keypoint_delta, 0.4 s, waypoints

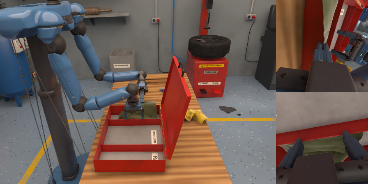R -54 758 1135, 1 98 21, -100 0 3, 94. L -1 738 1299, -2 56 -83, -1 -83 -56, 2. Base. Camera 834, -2 45 89, 100 4 0

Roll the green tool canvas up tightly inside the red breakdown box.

R501499516499501501499501501 L500500500500504503500496498 B500500500
